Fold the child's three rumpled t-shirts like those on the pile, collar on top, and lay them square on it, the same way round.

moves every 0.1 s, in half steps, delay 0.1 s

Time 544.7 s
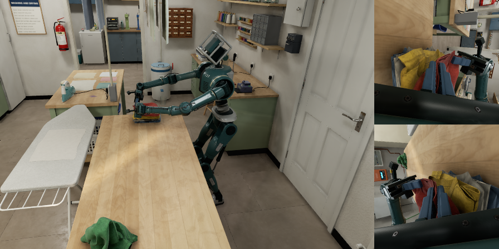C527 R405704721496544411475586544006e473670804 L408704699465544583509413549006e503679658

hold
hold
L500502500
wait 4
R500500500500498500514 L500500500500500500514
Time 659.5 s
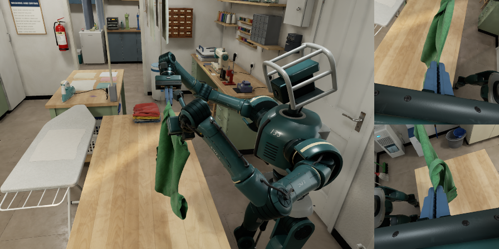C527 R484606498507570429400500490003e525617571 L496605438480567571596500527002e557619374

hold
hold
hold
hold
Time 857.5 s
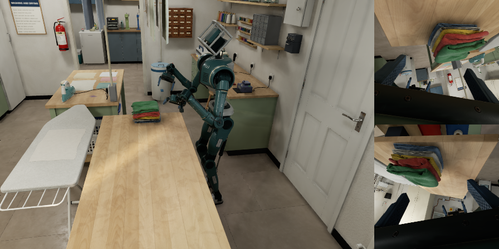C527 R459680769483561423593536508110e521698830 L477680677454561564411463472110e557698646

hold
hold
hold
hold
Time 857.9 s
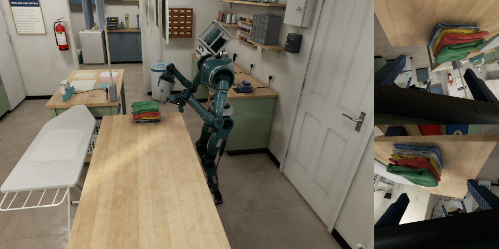C527 R460680769483561423593536508110e521698830 L477680677454561564411463473110e557698646

hold
hold
hold
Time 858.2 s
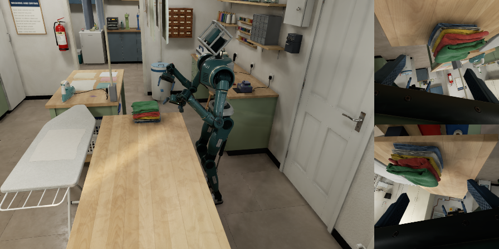C527 R459680769483561423593536508110e521698830 L477680677454561564411463473110e557698646

hold
hold
hold
hold
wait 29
done
